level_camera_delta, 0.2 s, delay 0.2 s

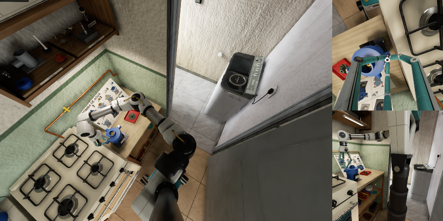R -486 1011 243, -1 100 0, -99 -1 -14, 12, tips 0 -12 199, 10 6 199, -12 6 199. Base. Camera 1985, 0 89 46, 100 0 0

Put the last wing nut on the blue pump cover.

R501506500500500500488t500511496i493493496m509492496 B500500500
